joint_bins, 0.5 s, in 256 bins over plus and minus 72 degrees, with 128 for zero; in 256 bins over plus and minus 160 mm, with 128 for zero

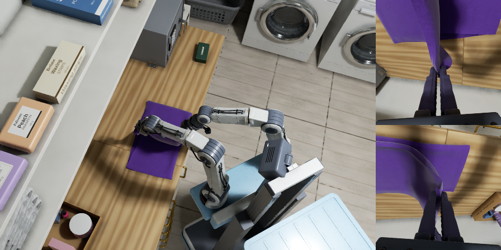R joints -50 15 93 11 45 -3, 584 233 1055, 18 43 -88, -75 64 16, 8. L joints 28 7 104 14 44 8, 710 371 1056, 46 6 -88, -62 73 -27, 5. Torso joints 619. Camera -146 737 2822, 38 -29 -88, -48 -87 8

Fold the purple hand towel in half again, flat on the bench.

154 125 105 135 150 108 12 100 134 98 104 136 161 0 128
